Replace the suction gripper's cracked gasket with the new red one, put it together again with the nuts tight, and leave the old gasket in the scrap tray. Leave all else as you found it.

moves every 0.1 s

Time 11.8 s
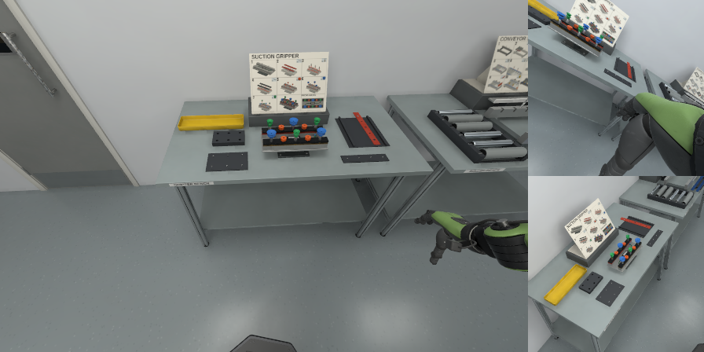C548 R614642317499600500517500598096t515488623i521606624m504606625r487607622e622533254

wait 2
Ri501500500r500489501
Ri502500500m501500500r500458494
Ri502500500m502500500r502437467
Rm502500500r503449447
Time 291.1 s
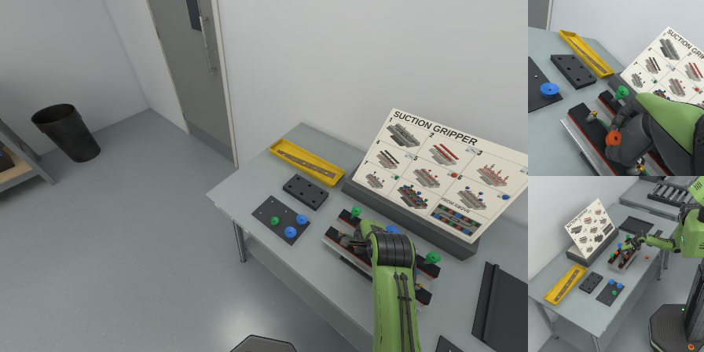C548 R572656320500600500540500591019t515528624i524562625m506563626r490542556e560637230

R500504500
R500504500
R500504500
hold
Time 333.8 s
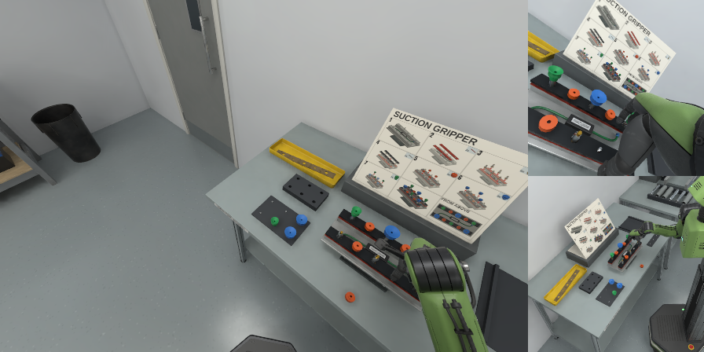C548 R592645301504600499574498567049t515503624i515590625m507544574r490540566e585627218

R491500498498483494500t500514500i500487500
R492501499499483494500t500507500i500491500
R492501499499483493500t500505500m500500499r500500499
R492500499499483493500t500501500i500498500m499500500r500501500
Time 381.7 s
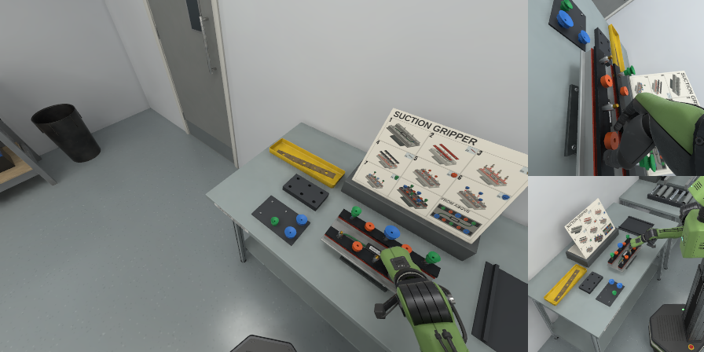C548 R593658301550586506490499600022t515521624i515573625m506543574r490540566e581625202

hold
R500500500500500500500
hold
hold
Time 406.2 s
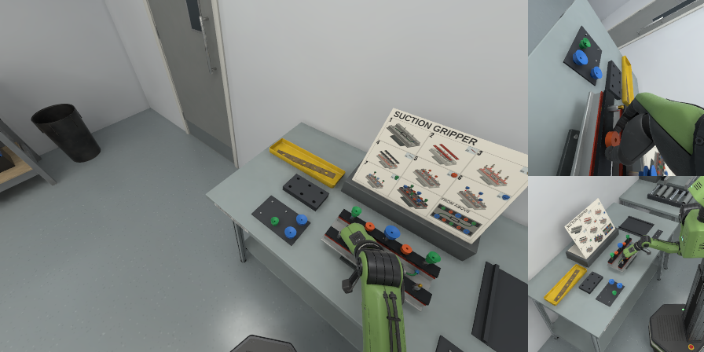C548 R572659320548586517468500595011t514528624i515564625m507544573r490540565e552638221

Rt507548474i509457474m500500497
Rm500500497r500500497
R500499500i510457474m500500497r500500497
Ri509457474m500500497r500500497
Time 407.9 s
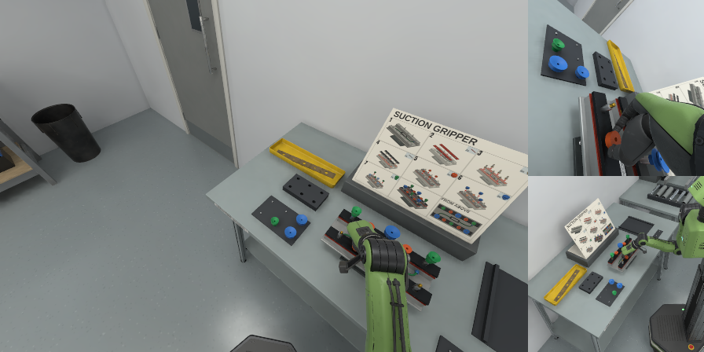C548 R572659320530595502495500600010t511530624i516564625m507545563r490542556e556638227

R502498501500506504500
R500498501500506504500
R499498501500506504500
R499498501500506504500
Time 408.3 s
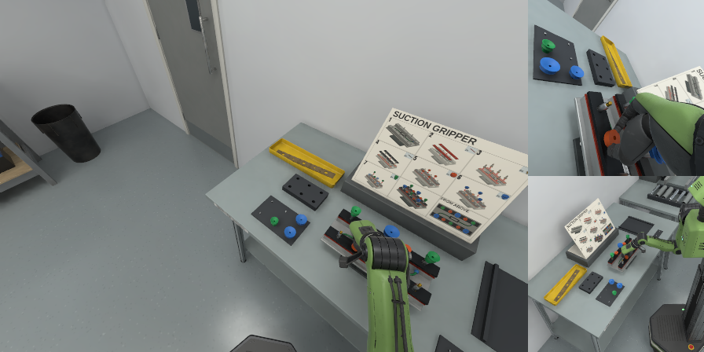C548 R572659320525597499503500600008t512531624i515564624m507545563r490543555e556638228

R499498501500506504500
R499498501500506504500
R499498501500506503500
R499498501500506503500t514545474i510458475
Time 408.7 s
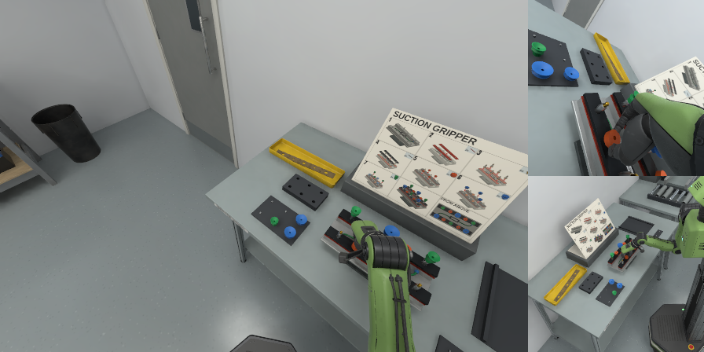C548 R572659320520598498511500599008t511531623i516563624m507545563r490543555e557637229

R499498501500506503500
R500498501501506503500
R499498501501506503500
R499498501501506504500
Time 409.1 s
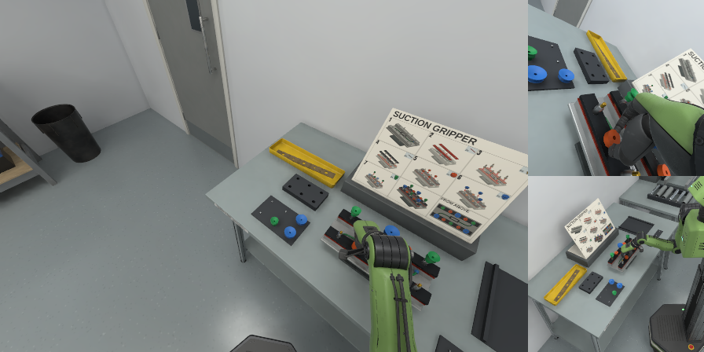C548 R573659320515599498518500598008t510531623i515563624m507545563r490543555e558637229

R499498501500506504500
R499498501500506504500t517545474i510459476
R499498501501506503500
R500498500501506503500
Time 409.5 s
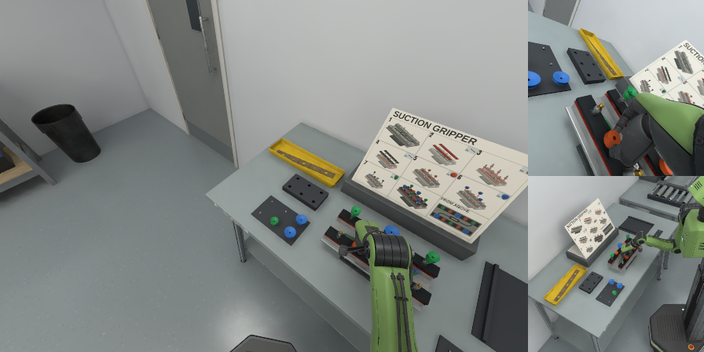C548 R572659320510599497525500597008t509531623i515563624m507545563r490543555e558637230

R499498500501506503500
R499499501501506504500
R499499500501507504500
R499498500501505503500t519545474i510459477
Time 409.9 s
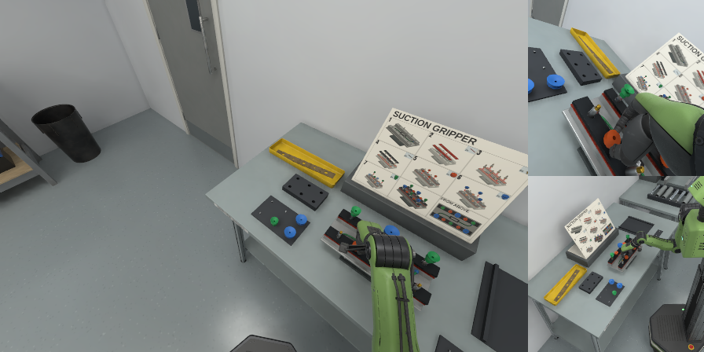C548 R573659320505600498533500594007t509532623i515563624m507545563r490543555e559637229

hold
hold
R499500500500500500500
Rt520545473i510459477
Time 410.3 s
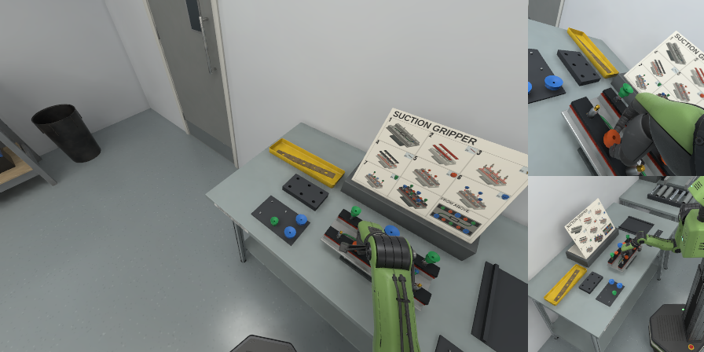C548 R573659320505600499534499594007t510532623i515563624m507545563r490543555e559637229

hold
hold
R498499501t518539479i508464482
Rt508518495i502484495
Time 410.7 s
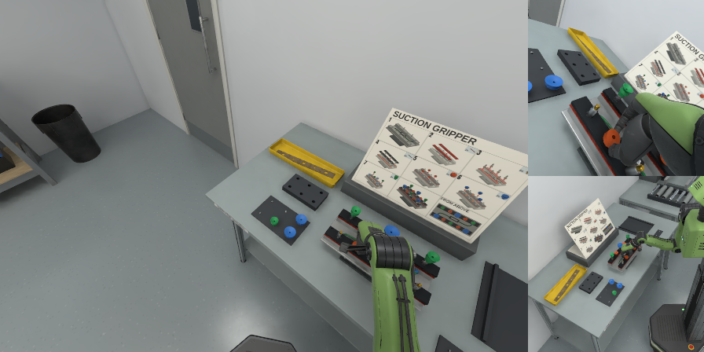C548 R573659320505600499534500594008t511531623i515563624m507545563r490543555e559637229

Rt499500500i500501500
Rt500498500i500502500
Rt501498500i500503500
Rt502497500i500503500
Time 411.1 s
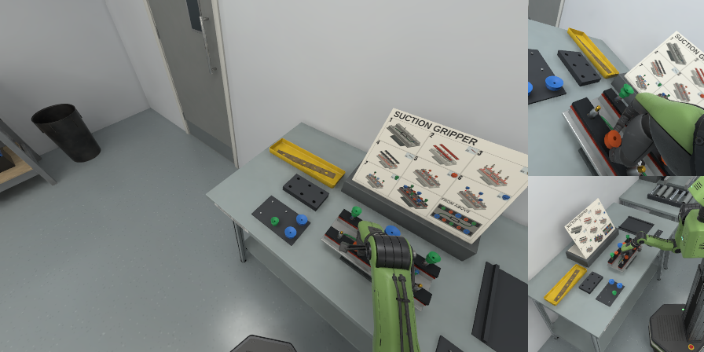C548 R573659320505600499534500594013t509528624i515567625m507545563r490543555e559637229

R500500500t504491500i500509500m500499504r500498504
Rt506490500i500507500m500498507r500497506
Rt505494500i500503500m499499508r500497507
Rt503499501m499500506r500499506
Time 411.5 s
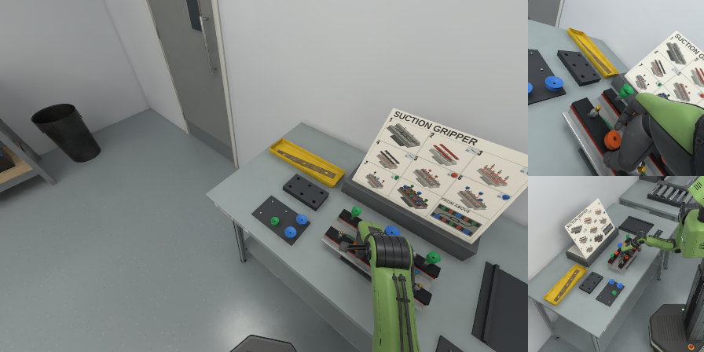C548 R573659320504600499534500594024t515519624i515573625m506543570r490540562e560637229

Ri500499501m499501504r500500505
Rm500500502
Rt500501500m500500502
hold
hold
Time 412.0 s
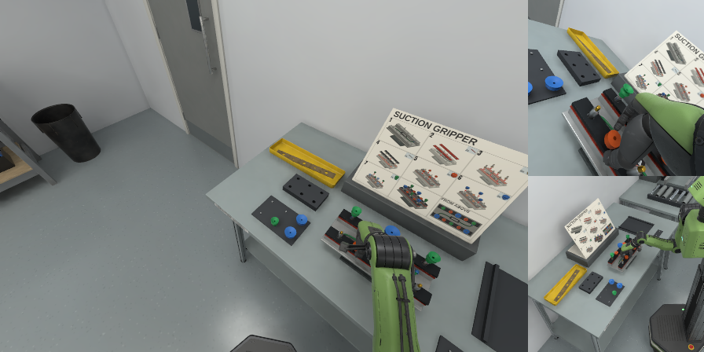C548 R573659320504600499534500594023t515520625i515573626m506543574r490540566e559637229

R499499501499495497500
R498499501498489494500
R498499501498486492500
R498500500498485491500
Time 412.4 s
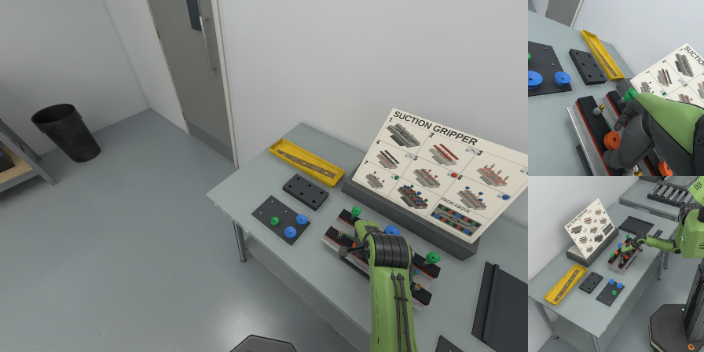C548 R573658320514599498520500598023t515520625i515573626m506543574r490540566e558637229

R498500500498485491500
R498500500499485491500
R498500500500486490500
R498501499500486490500
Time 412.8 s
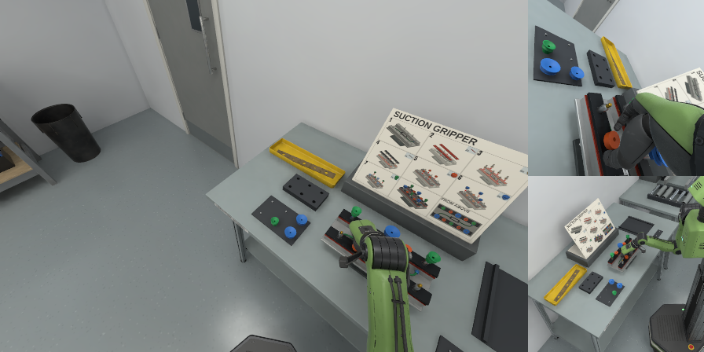C548 R572658320528596501499500600023t515520625i515573626m506543574r490540566e556638228

R498501499500487491500
R498501499500489492500
hold
hold
